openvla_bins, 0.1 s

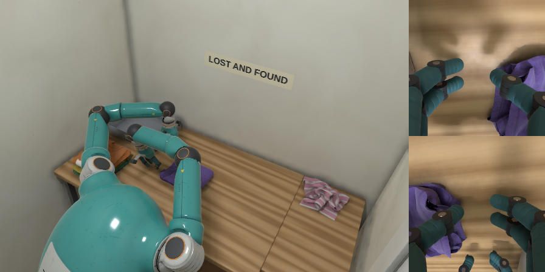R -239 134 1469, 18 64 75, -81 -35 48, 29, tips 0 -23 146, 12 22 146, -12 23 147. L -162 68 1557, 2 80 60, 82 33 -47, 29, tips 0 23 146, 12 -23 146, -12 -22 147. Base. Camera 1885, 4 -78 -63

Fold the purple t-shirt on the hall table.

128 125 125 130 127 128 68 128 127 128 128 129 128 128 129 128 128 124 125 129 127 129 67 128 128 128 128 127 128 128 127 128 128 128 128
